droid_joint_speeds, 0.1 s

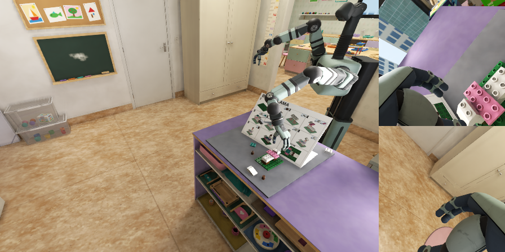R joints 157 -13 -9 103 19 -35 46, 523 -302 333, 0 0 -100, 50 -87 0, 47, tips 13 9 104, 20 69 105, 5 69 105, -8 34 55. L joints 113 35 7 62 70 -30 55, 424 576 113, 1 0 -100, 67 -75 0, 47, tips 13 -9 105, 20 -69 105, 5 -69 106, -8 -35 50. Torso joints 748. Base. Camera 702 1430 752, 22 -81 -55, -97 -24 -3

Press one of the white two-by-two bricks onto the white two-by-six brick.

[0.00, 0.00, 0.00, 0.00, 0.00, 0.00, 0.00, 0.41, 0.000, 0.000, 0.000, 0.000, 0.000, 0.000, 0.000, 0.000, 0.000, 0.000, 0.000, 0.000, 1.08, 0.15, -0.40, 1.12, -0.04, 0.51, -0.22, 0.39, 0.000, 0.000, 0.000, 0.000, 0.000, 0.000, 0.000, 0.000, 0.000, 0.000, 0.000, 0.000, 0.000, 0.000, 0.000, 0.00]
